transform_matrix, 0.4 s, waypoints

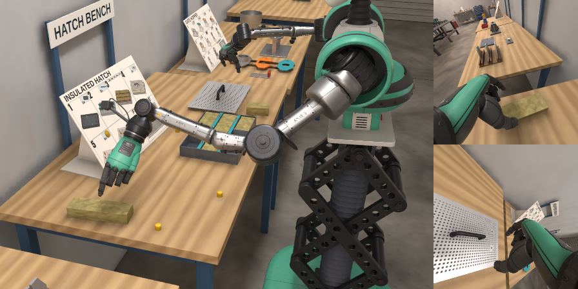R 490 -471 140, -14 -36 -92, 85 -52 7, 44, tips 15 6 125, 15 87 125, 6 44 74, -10 40 66, -22 39 59. L 633 450 115, 41 4 -91, 11 -99 1, 48, tips 14 -4 125, 15 -90 126, 6 -44 74, -10 -40 66, -21 -39 60. Base. Camera 97 1439 831, 20 -85 -48, -97 -24 1
right matrix: 0.508 0.850 -0.141 0.490 0.775 -0.522 -0.356 -0.471 -0.376 0.072 -0.924 0.140; gripper: 0.044; thumb: 0.015 0.006 0.125; index: 0.015 0.087 0.125; middle: 0.006 0.044 0.074; ring: -0.010 0.040 0.066; little: -0.022 0.039 0.059
left matrix: 0.907 0.106 0.406 0.633 0.100 -0.994 0.036 0.450 0.408 0.008 -0.913 0.115; gripper: 0.048; thumb: 0.014 -0.004 0.125; index: 0.015 -0.090 0.126; middle: 0.006 -0.044 0.074; ring: -0.010 -0.040 0.066; little: -0.021 -0.039 0.060
base: 0.000 0.000 0.000

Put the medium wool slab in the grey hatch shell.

right matrix: 0.507 0.850 -0.142 0.491 0.776 -0.522 -0.353 -0.473 -0.374 0.068 -0.925 0.137; gripper: 0.045; index: 0.015 0.088 0.125; little: -0.021 0.039 0.059
left matrix: 0.908 0.106 0.406 0.634 0.099 -0.994 0.039 0.447 0.407 0.005 -0.913 0.116; thumb: 0.015 -0.004 0.125
base: -0.003 0.026 -0.028
